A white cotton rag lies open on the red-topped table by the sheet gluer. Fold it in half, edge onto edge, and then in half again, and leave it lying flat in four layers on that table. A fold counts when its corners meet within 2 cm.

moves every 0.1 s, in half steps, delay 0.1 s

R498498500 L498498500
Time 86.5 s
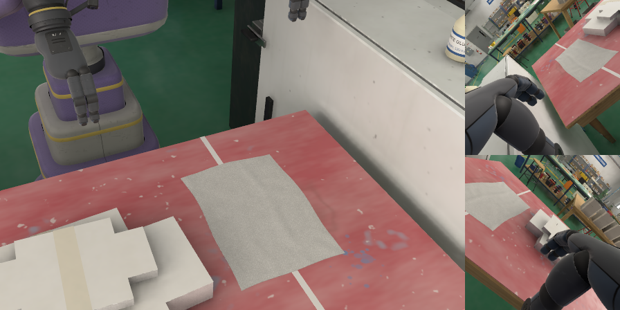C541 R442623427500600499543500410083t517489604i526592607m507592607e363609463 L530605489500600500456501590083t517511604i526408607m507408607e528606569

Le512486508
L498496502e529464520
Le537450527
L498496502e537444527
Le532444524
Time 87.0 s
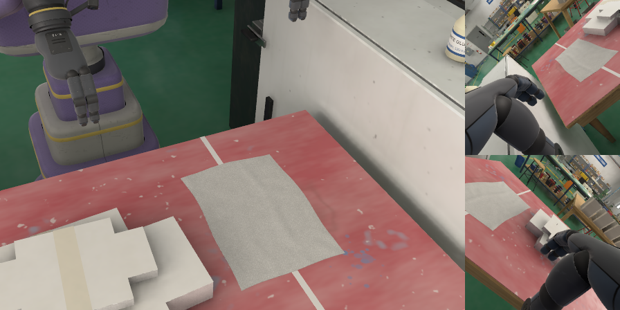C541 R442623427499600500543500410083t517489604i526592607m507592607e363609463 L530605489500600500456500590083t517511604i526408607m507408607e533599573

Le529444520
L500496502e524446517
L500496502500498498500e522448514
Le519450510
Le514458509
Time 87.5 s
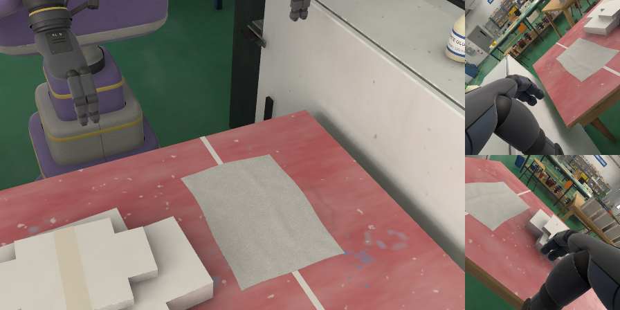C541 R442623427499600499543500410083t517489604i526592607m507592607e363609463 L530605489501600500456500590083t517511604i526408607m507408607e541583579

Le512460508
Le512458506
L500496502e509464504
Le507470503
L498496500e506470501
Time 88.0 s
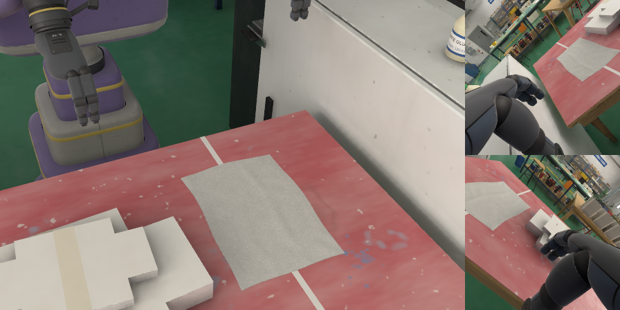C541 R442623427499600500543500410083t517489604i526592607m507592607e363609463 L530605489500600500456500590083t517511604i526408607m507408607e544571581

Le504474499
Le504476499
R497498503 Le504476499
L498496500e504478499
Le503474497
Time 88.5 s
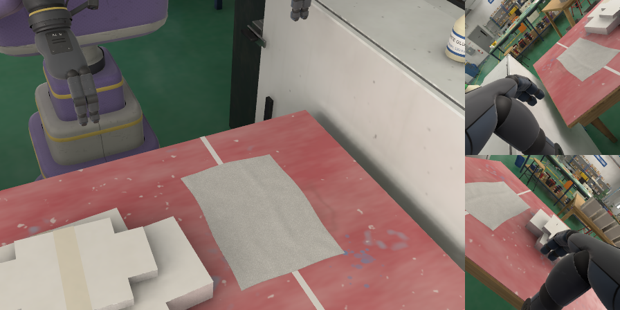C541 R442623428499600499543500410083t517489604i526592607m507592607e363610463 L530605489500600500456500590083t517511604i526408607m507408607e546564581

L498496502
Le502478498
L498496502500500498500e502472498
Le501474496
hold
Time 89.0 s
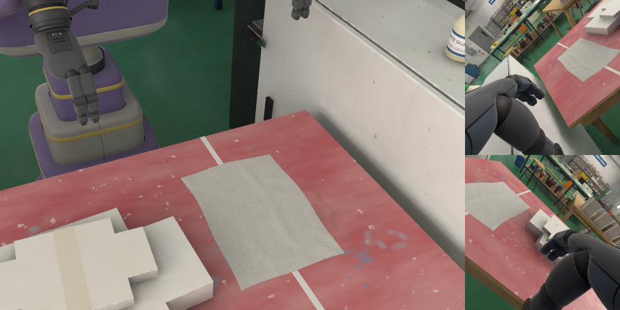C541 R442623428499600499543500410083t517489604i526592607m507592607e363610462 L530605489500600500456500590083t517511604i526408607m507408607e546557581

Le501478494
Le501472494
Le501474494
L498498500e501480494
Re502496502 L500496500e499474494
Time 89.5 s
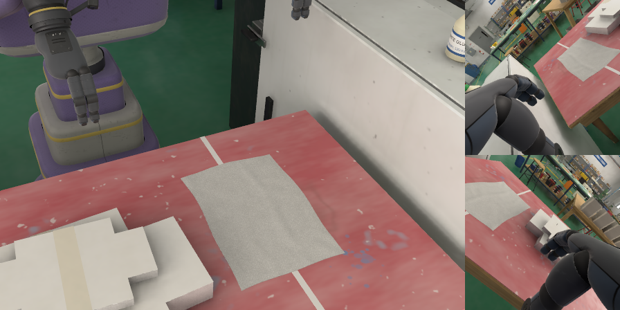C541 R442623428499600500543500410083t517489604i526592607m507592607e363610462 L530605489500600500456500590083t517511604i526408607m507408607e546551581

Le496470493
L498496502
hold
hold
hold
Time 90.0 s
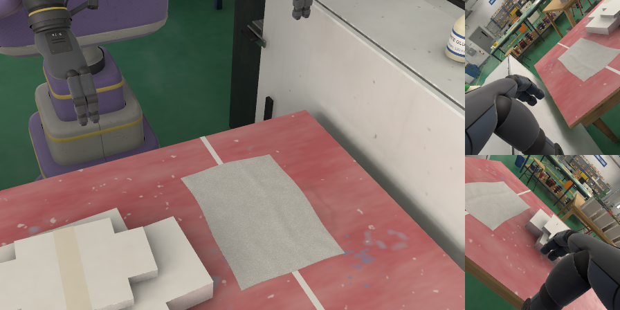C541 R442623428499600500543500410083t517489604i526592607m507592607e363610463 L530605489500600500456500590083t517511604i526408607m507408607e546546580

hold
R530502495t500506501i500493500m500493500 L493514461t500494501i500507500m500507500
R564508492t500511501i500488500m500488500 L488532421500502498500t500489501i500512500m500512500
R577510489t500512501i500488500m500488500 L485542405t500487501i500512500m500512500
R574508492t500513500i500488500m500488500 L486540409498502498500t500487500i500512500m500512500
R572506494500502498500t500511500i500489500m500489500 L484536411498504498500t500489500i500511500m500511500
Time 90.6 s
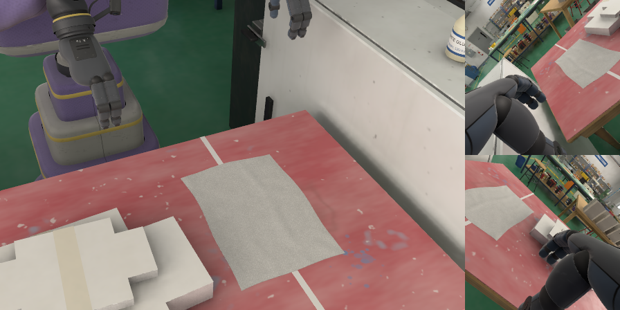C541 R453625426499600500543500410067t517499606i526581607m507581607e373607463 L528612475500600500457500590066t517501606i526419607m507419607e545545564

R572508494t500509500i500494500m500497500e565466508 L484536411t500491500i500506500m500503500
R572508492t500504500i500496500m500496500e562452500 L486536411498502500500t500496500i500504500m500504500
R572508492t500509499i500493499m500496499e563442496 L486538409498504500500t500491499i500507499m500503499
R574510492t501519497i500486497m500492499e568436501 L486538409t501481497i500514497m500508499
R568508491t500499500i500499500m500499500e570434511 L485534417500502498500t500502500i500501500m500501500
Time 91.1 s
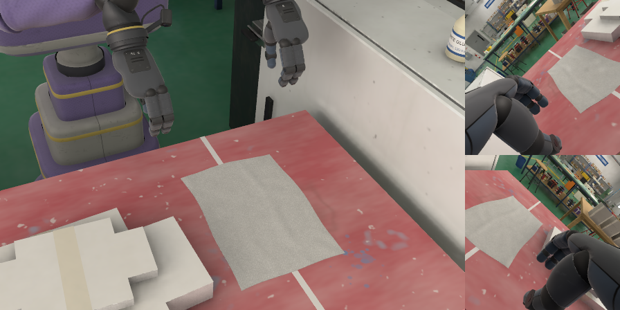C541 R474628423499600500542500409043t517512605i526570607m507570607e391596464 L525624450500600500460500592043t517488605i526429607m507429607e537549538

R540502495i500503501m500503501e545458510 L489518451
Ri500505501m500505501e515486505 L495502485
hold
Rt500498500 L497496503i500499500m500499500
hold
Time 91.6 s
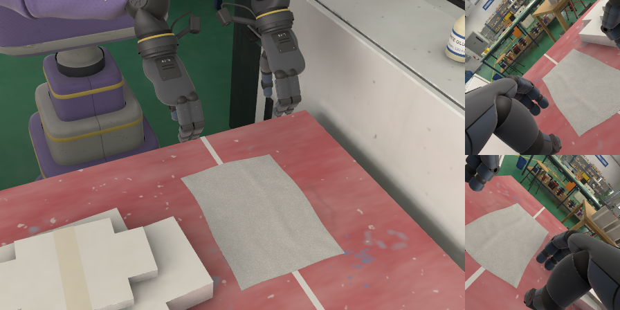C541 R484629421500600500542500409042t517512605i526570607m507570607e401588465 L523629438500600500460500592043t517489605i526431606m507431606e531553527

hold
R494496501
R492494502 L497496505
hold
hold
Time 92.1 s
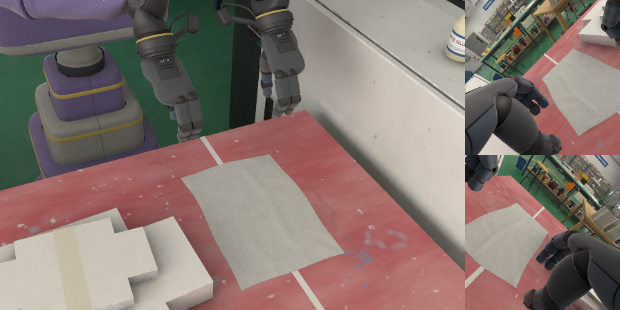C541 R484629421500600500542500409043t517511605i526570607m507570607e400588465 L523629439500600500460500592044t517490605i526430606m507430606e531553527

L498496500
hold
R498496502
L497494503
R497494503e501506496 Le502508500
Re500514490 Le504512501
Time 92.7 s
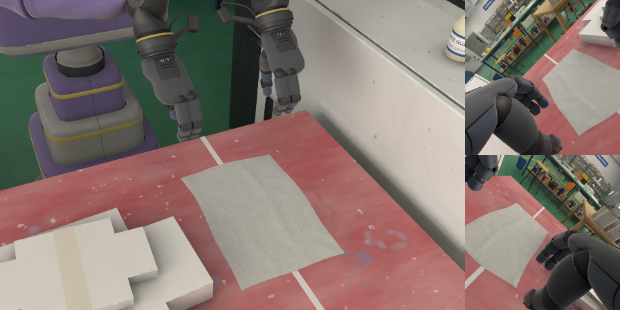C541 R484629421500600500542500409043t517511605i526570607m507570607e400588465 L523629439500600500460500592044t517490605i526430606m507430606e531553528

Re500518490 Le506514501
Re502518489 Le506512501
R498494500e501522485 Le508514500
Re502526483 Le508516500
Re502528483 Le509520502
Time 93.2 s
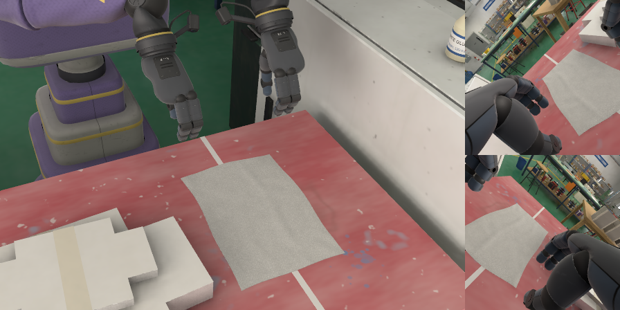C541 R484629422500600500542500409044t517511605i526570607m507570607e400594461 L523629439500600500461500592044t517490605i526430606m507430606e533556528

Re504528483 L497494503e511520502
R497494503e504530483 Le511522502
Re506530482 Le511524502
Re506528482 Le510524500
Re508528482 Le508524500
